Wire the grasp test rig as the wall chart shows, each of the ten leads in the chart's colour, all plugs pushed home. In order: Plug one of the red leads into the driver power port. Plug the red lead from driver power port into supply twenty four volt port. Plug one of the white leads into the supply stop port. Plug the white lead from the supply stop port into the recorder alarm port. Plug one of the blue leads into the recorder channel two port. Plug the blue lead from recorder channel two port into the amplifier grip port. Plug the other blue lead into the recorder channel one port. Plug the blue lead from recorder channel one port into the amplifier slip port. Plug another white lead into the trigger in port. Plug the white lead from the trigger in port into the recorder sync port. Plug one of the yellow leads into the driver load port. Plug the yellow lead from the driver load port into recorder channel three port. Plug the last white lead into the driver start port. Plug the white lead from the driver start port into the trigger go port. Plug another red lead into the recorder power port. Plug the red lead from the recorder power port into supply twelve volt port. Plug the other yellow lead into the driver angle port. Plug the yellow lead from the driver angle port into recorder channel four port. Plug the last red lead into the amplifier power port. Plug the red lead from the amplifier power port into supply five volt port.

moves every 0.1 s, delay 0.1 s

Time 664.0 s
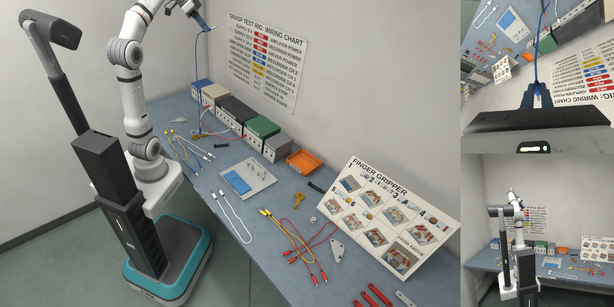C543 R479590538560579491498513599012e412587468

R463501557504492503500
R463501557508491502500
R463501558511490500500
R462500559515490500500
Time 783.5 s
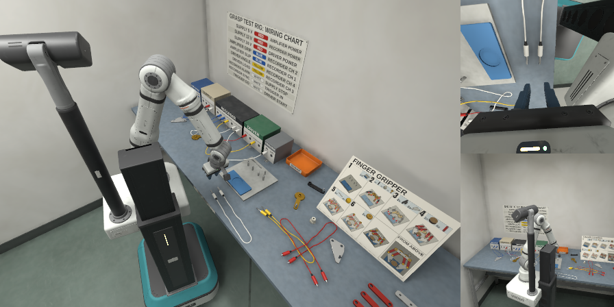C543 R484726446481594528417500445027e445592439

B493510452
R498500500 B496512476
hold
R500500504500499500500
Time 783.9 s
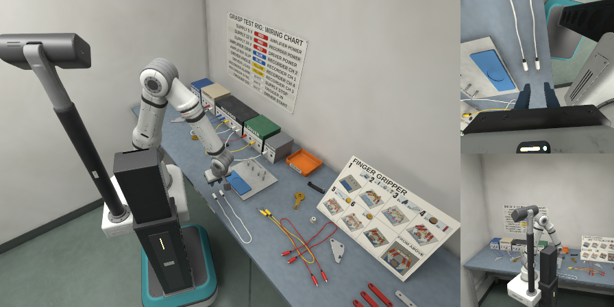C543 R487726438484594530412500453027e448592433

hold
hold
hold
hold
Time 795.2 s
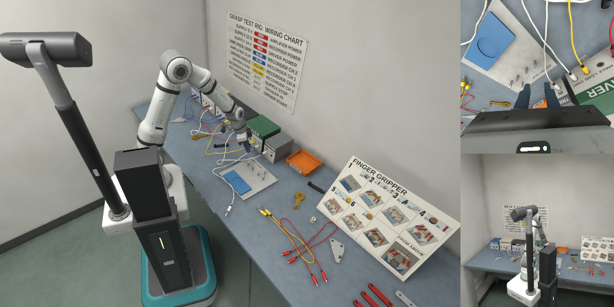C543 R529722492534594498506500600028e454596462

R486499460499531500500
R486502459499531500500
R487503460500531500500
R486506461500530500500
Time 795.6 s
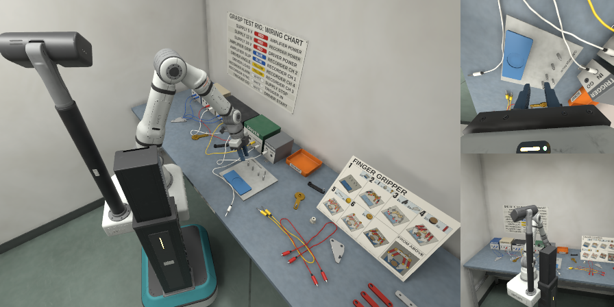C543 R523720472528594481556500583028e451594458

R486507461500530500500
R486509461499531501500
R486510462499531501500
R486512464500530500500
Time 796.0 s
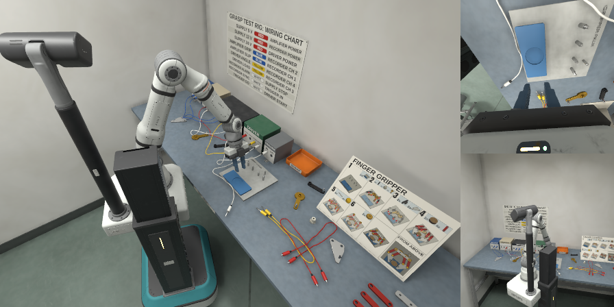C543 R516723454516594470587500548028e453594454

R485512464500530500500
R486513464499531500500
R487514465499530500500
R487514467500529500500
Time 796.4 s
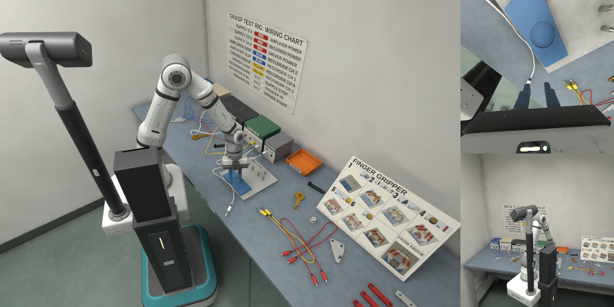C543 R510729438501594466600500504028e458596449

R486514468500527500500
R489513471499520500500
R491511476499514500500
R495506487500507500500
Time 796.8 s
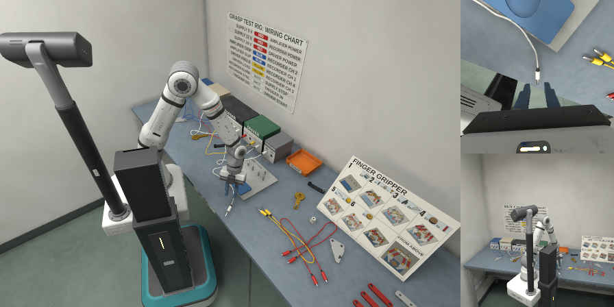C543 R504735424488594468594500465028e465599443

R498501496500502500500
hold
hold
R500500500
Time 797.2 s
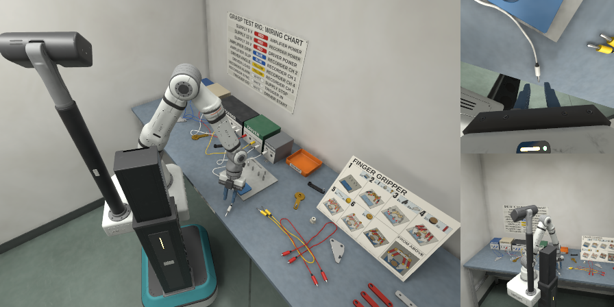C543 R503737421486594469591500459028e466600441

hold
hold
R501513500
R501526499
R502530499
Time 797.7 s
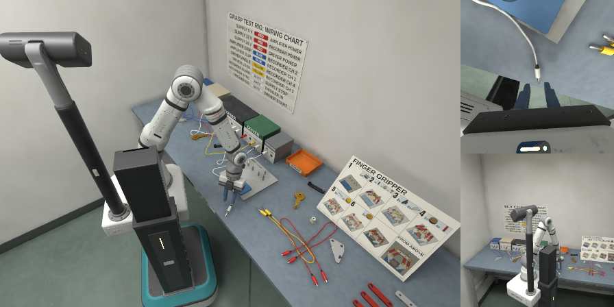C543 R503741421486594469591500459028e468601441

R501527500
R500521500
R500515500
R500509500
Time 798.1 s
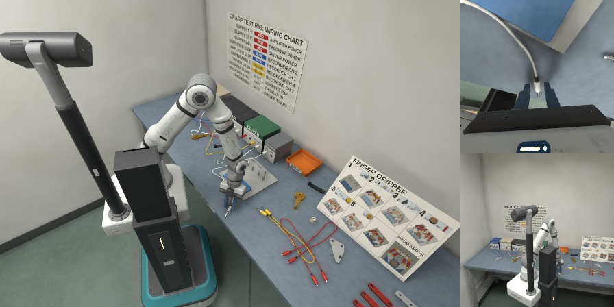C543 R503751420486594469591500459028e479609440

R499505500
R500502500
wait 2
R500502500501501500472
hold
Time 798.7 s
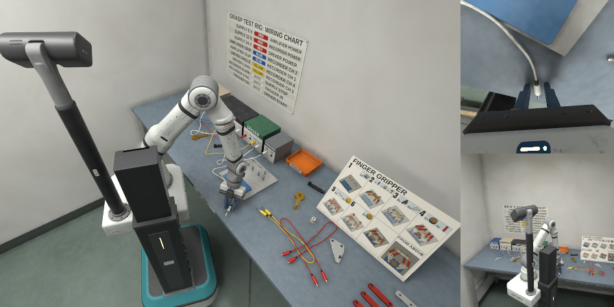C543 R504753420486594469591500459028e481610440

hold
R497502501
hold
hold
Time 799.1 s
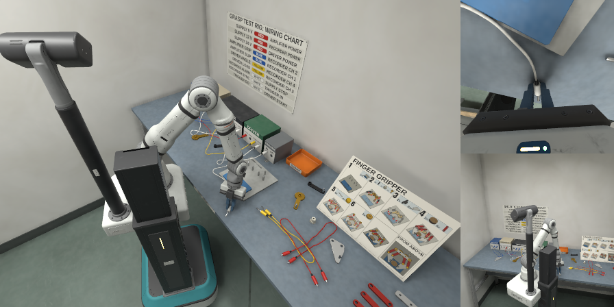C543 R504753420486594469591500458013e481610440

hold
hold
R498487505500498501500
R498470509500495501500
R500455512500489500500
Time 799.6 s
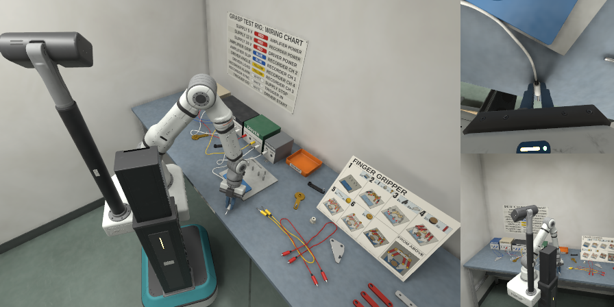C543 R504751421486594469591501459012e479609441

R502447514500482500500
R503444516499478500500
R503443517499477500500
R503442517500476500500
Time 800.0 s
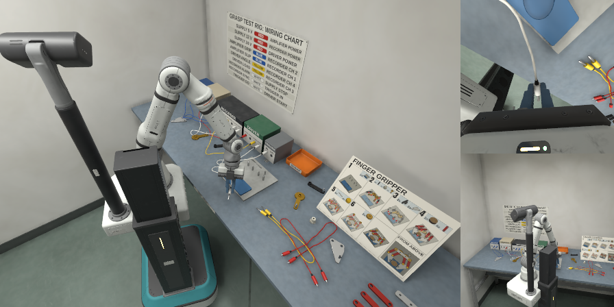C543 R504726428496594466599500487012e457595444

R504442517500476501500
R503443518500476501500
R503443520500476500500
R501443521500475500500
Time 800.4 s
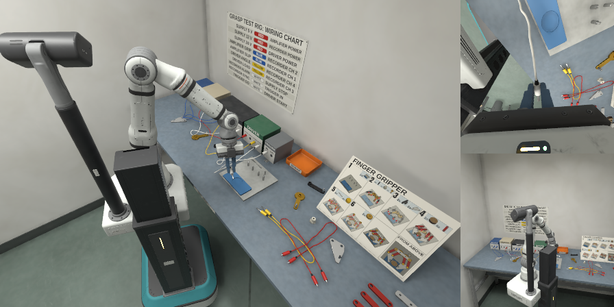C543 R505704435506594467598500519012e432588444

R500444523500475500500
R501446526500476500500
R502448530500476501500
R507454536500476501500
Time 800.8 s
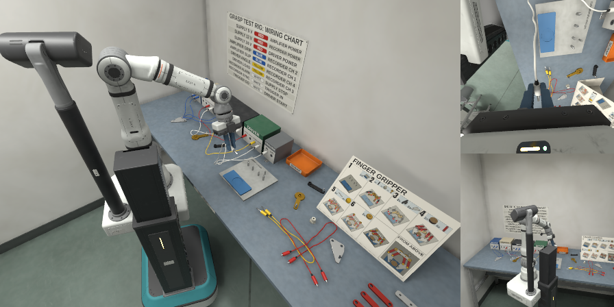C543 R505676447520594472581500558012e412587440

R515464542500476500500
R527486546500476500500
R535508545500476500500
R537527540500476500500
